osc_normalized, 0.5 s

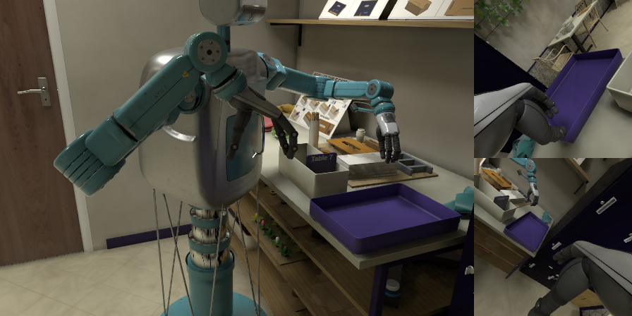R 338 -314 1123, 0 0 -100, 77 64 0, 96, tips 15 -12 123, 21 106 124, 4 106 125. L 503 264 958, 9 -4 -100, -54 84 -8, 28, tips 15 -26 124, 21 -68 126, 4 -68 125. Base. Camera 649 -963 1375, -46 82 -34, 87 49 0

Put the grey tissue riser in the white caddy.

[0.000, 0.000, 0.000, 0.000, 0.000, 0.000, -1.00, 0.000, 0.000, 0.000, 0.000, 0.000, 0.000, 0.000, 0.000, 0.000, 0.084, 0.733, -0.103, 0.111, -0.044, 0.095, 0.41, 0.000, 0.000, 0.000, 0.000, 0.000, 0.000, 0.000, 0.000, 0.000, 0.000, 0.000, 0.000]
